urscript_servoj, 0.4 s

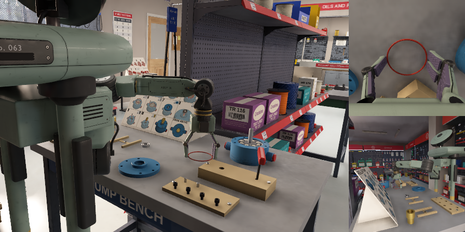R joints -50 108 81 113 -110 -91 74, 658 -72 25, 0 0 -100, 67 -74 0, 92. Torso joints 595. Base. Camera -161 -561 399, 78 58 -24, 61 -79 3
servoj([-0.8717, 1.8895, 1.4123, 1.9643, -1.9241, -1.5883, 1.2869])
rq_move(59)
set_torso([0.595])
set_base([0.000, 0.000, 0.0000])

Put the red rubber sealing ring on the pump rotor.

servoj([-0.8681, 1.8944, 1.4027, 1.9556, -1.9323, -1.5983, 1.2879])
rq_move(67)
